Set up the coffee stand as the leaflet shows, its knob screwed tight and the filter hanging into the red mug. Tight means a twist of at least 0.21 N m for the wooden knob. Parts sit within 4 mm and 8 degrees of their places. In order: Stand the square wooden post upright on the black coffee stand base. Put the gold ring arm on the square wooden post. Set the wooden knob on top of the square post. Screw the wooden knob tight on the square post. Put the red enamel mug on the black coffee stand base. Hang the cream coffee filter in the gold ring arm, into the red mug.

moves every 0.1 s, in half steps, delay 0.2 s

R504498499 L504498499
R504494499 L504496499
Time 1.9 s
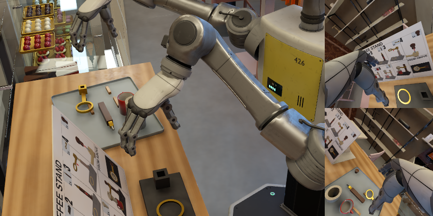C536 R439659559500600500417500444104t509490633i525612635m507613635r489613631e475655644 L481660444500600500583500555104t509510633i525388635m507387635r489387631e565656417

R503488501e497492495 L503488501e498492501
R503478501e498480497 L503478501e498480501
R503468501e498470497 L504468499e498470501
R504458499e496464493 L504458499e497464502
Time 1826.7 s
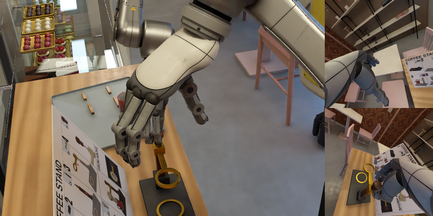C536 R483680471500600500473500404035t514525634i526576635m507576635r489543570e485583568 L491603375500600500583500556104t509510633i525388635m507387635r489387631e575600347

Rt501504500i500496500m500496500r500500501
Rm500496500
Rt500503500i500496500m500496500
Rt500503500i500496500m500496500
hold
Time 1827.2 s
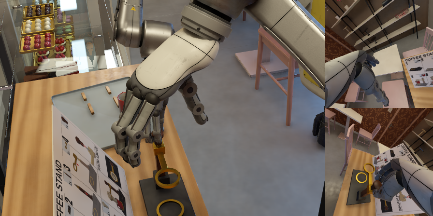C536 R483680471500600500473500404027t515529634i526572635m507572635r489543571e485583568 L491603375500600500583500556104t509510633i525388635m507387635r489387631e575600347

Rt500506499m500497499r500500499
Rt501515496i499495498m499494497r500500497
Rt502523493i498491497m499490496
Rt502522493r500500497
Rt502522493i498489497m500489496r500500497
Rt502522493r500500497
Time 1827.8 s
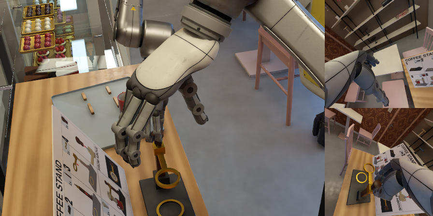C536 R483680471500600500473500404022t515531634i526569635m506569635r489543569e485583568 L491603375500600500583500556104t509510633i525388635m507387635r489387631e575600347

Rt501521493r500500497
Rt501521493i499490497m500490496r500501497
Rt501519494i499491497m500491497r500501497
Rt500510498i499496499m500496499r500500499
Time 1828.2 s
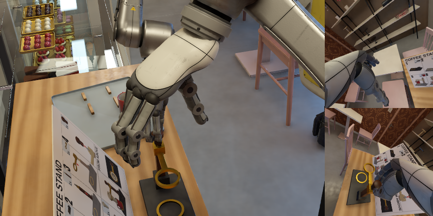C536 R483680471500600500473500404021t515531634i525569635m506569635r489543565e485583568 L491603374500600500583500556104t509510633i525388635m507387635r489387631e575600347

Rt500499500i499500500m500499500r500499502
Rm500500499
Ri500501500m500501500
Rt500500499i500501500
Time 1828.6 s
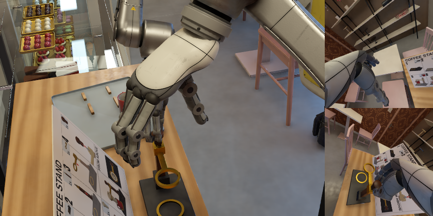C536 R483680471500600500473500404024t515530634i525569635m507570635r489543564e485583568 L491603375500600500583500556104t509510633i525388635m507387635r489387631e575600347

Ri500502500m500502500
Rt499496500i500505500m500505500
Rt499495500i500505500m500506500r500500503
Rt499496501i500504500r500500504
Rt500499500i500502500r500500505
hold
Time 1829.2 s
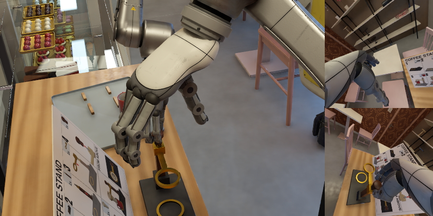C536 R483680471500600500473500404034t514525634i525575635m507576635r489543567e485583568 L491603374500600500583500556104t509510633i525388635m507387635r489387631e575600347

Rt500501500
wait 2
Rt500502500i500497500m500497500
Rt501504500i500496500m500496500
Ri500496500m500496500
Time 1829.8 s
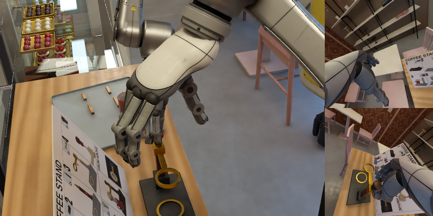C536 R483680471500600500473500404035t514525634i525576635m507576635r489543571e485583568 L491603374500600500583500556104t509510633i525388635m507387635r489387631e575600347

Rt501504500i500496500m500495500
Rt500503500i500496500m500496500
Rt500499500i500499500m500499500
Rt500505499i500498499m500499499
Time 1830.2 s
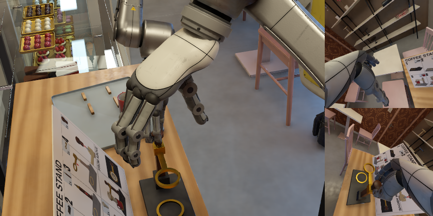C536 R483680471500600500473500404026t515529634i525571635m507571635r489543571e485583568 L491603375500600500583500556104t509510633i525388635m507387635r489387631e575600347

Rt501515496i499495498m500494497r500501497
Rt502523493i499490497m500490496r500500497
Rt502522493r500500497
Rt502522493i499489497m499490496r500500497
Rt502521493i498489497r500500497
Rt502521493r500500497
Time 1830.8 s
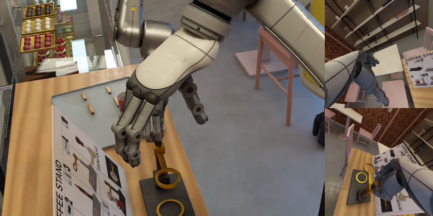C536 R483680471500600500473500404022t516532633i526569635m507570634r489543568e485583568 L491603375500600500583500556104t509510633i525388635m507387635r489387631e575600347

Rt502521493m500490497r500501497
Rt501521494m500491497r500501497
Rt501511497i499495498m500495498r500500499
Rt500501500i501500500m500500499r500499502
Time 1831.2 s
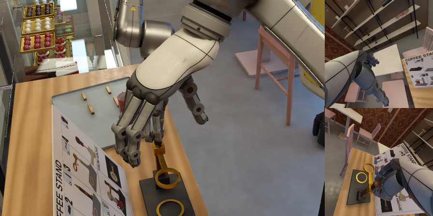C536 R483680471500600500473500404021t515532634i525569635m506569634r489544564e485583568 L491603375500600500583500556104t509510633i525388635m507387635r489387631e575600347

Rt500499500i500501500m500501500
Ri500501500m500501500
Rm500501500
Rt500500499i500501500m500501500
Rt500497500i500504500m500504500
Rt499496500
hold
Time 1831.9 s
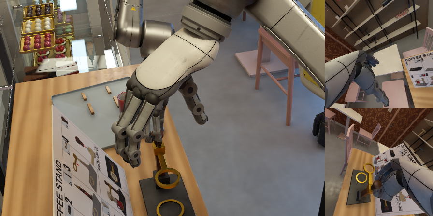C536 R483680471500600500473500404026t515529634i526571635m506571634r489543565e485583568 L491603374500600500583500556104t509510633i525388635m507387635r489387631e575600347

Ri500502500r500500503
Rm500501500r500500504
Ri500502500m501502500r500500505
hold
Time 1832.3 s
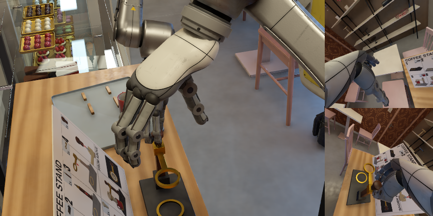C536 R483680471500600500473500404034t514525634i526575635m506575635r489543567e485583568 L491603374500600500583500556104t509510633i525388635m507387635r489387631e575600347

Rm500501501r500500502
Rt500503501i500498501m500497501r500500501
Rt501504500i500497500r500500501
Rt501504500i500496500m500495500
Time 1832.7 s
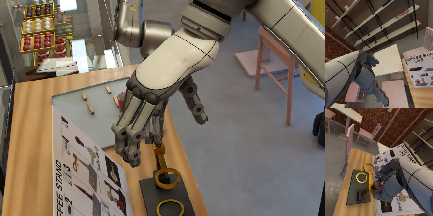C536 R483680471500600500473500404035t514525634i526576635m507576635r489543571e485583568 L491603375500600500583500556104t509510633i525388635m507387635r489387631e575600347

Rt501505500i500495500m500494500
hold
Rt500501500i500501500m500499500
Rt501509498i499498499m500496498r500500498
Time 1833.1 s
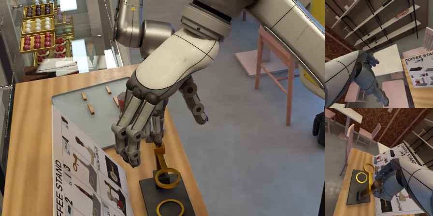C536 R483680471500600500473500404026t515529634i526571635m507571636r489543571e485583568 L491603375500600500583500556104t509510633i525388635m507387635r489387631e575600347

Rt501517495i499494498m500492496r500500497
Rt502519494i499492498m500491496r500500497
Rt502520494i499491498m499489496r500500497
Rt501513497i499494499m499492498r500500497
Rt501513497r500500497
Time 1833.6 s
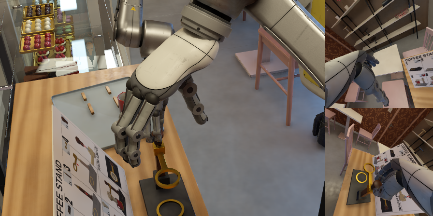C536 R483680471500600500473500404022t515532634i525570635m507570635r489543568e485583568 L491603375500600500583500556104t509510633i525388635m507387635r489387631e575600347

Rt501513497i499495499r500500497
Rt500507498i500498499m500497498r500500499
Rt500501500i501500500m500500499r500500502
Rt500500499i500501500m500501500
Rm500501500
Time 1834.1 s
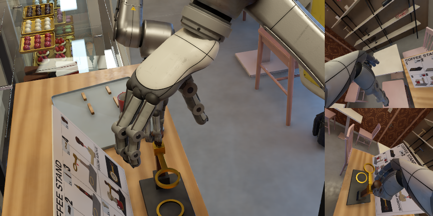C536 R483680471500600500473500404023t515531634i525570635m506570635r489543565e485583568 L491603374500600500583500556104t509510633i525388635m507387635r489387631e575600347

Rt500500499i499501500m500501500
Rt500499500i500502500m500501500
Rt499496500i500505500m500505500
Rt499495500i500505500m500505500r500500502
Rt499496500r500500503
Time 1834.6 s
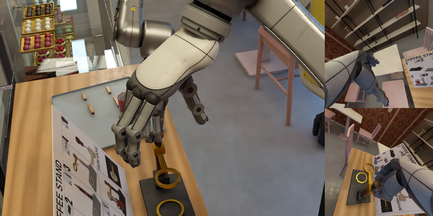C536 R483680471500600500473500404029t515528634i525573635m506572635r489543567e485583568 L491603374500600500583500556104t509510633i525388635m507387635r489387631e575600347

Rt500499500r500500503
Rr500500502
hold
Rm501500500r500500501
hold
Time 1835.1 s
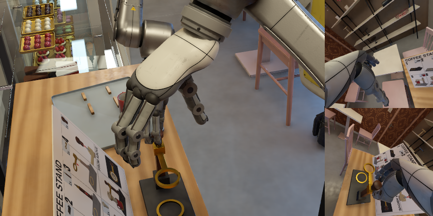C536 R483680471500600500473500404035t514525634i525576635m507576635r489543571e485583568 L491603374500600500583500556104t509510633i525388635m507387635r489387631e575600347

Rt500502500i500497500m500496500
Rt501504500i500496500m500495500
Ri500496500m500495500
Rt500503500i500496500m500496500
Rt500503501i500496500m500497500
Rm500499500
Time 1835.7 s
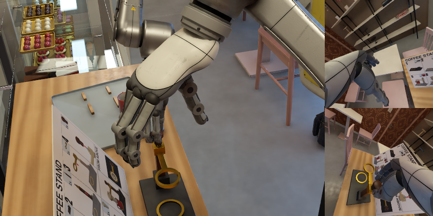C536 R483680471500600500473500404027t515528634i525572635m507571636r489543571e485583568 L491603374500600500583500556104t509510633i525388635m507387635r489387631e575600347

Rt500503499i500499500m500498499
Rt501509497i500497499m500495498r500500498
Rt501513496i499495498m500493497r500500497
Rt501512496r500500497
Rt501514496i499494498m499492497r500500497
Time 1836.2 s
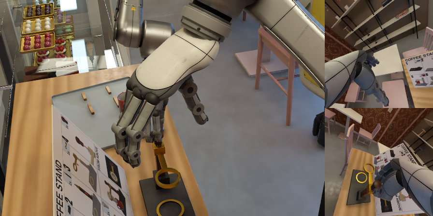C536 R483680471500600500473500404023t515530634i525569635m507570635r489543569e485583568 L491603374500600500583500556104t509510633i525388635m507387635r489387631e575600347

Rt500507499i500497500m500496499r500500499
Rt500500501i501500500m500500501r500500502
Rt500499500i500501500m500501500r500500502
Ri500501500m500501500
Rt500499499i500501500m500501499
Rt500499500i500502500m500502500
Rt499496500i500504500m500505500
Rm500504500
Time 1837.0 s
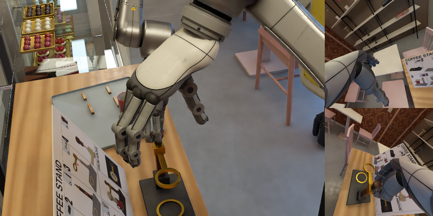C536 R483680471500600500473500404027t515528634i526571635m507571635r489543569e485583568 L491603374500600500583500556104t509510633i525388635m507387635r489387631e575600347

Rt500498500i500503500m500504500r500500501
Ri500502500r500500502
Ri500502500
hold
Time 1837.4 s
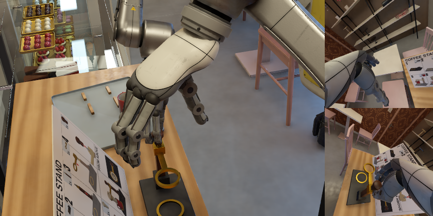C536 R483680471500600500473500404035t514525634i526576635m507577635r489543571e485583568 L491603374500600500583500556104t509510633i525388635m507387635r489387631e575600347

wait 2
Rt500502500i500497500m500496500
Rt501504500i500496500m500495500
Ri500496500m500495500
Rt500503500i500496500m500495500
Rt500503500i500496500
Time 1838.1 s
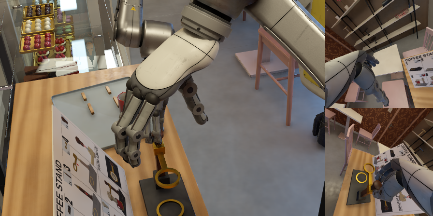C536 R483680471500600500473500404028t515528634i526573635m507572635r489543571e485583568 L491603374500600500583500556104t509510633i525388635m507387635r489387631e575600347

Rt500499500i500501500m500499500
Rt500506498i499498499m500497498r500500499
Rt501513497i499495498m500494497r500500497
Rt501516496i499493498m500493497
Rt501515496r500500497
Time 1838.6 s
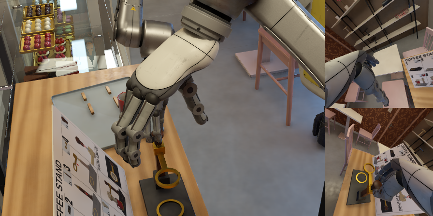C536 R483680471500600500473500404024t515530633i525570635m507570635r489543570e485583568 L491603374500600500583500556104t509510633i525388635m507387635r489387631e575600347

Rt501514496m499492497r500500497
Rt501514496i499493498r500500497
Rt501514496r500500497
Rt501514497r500501497
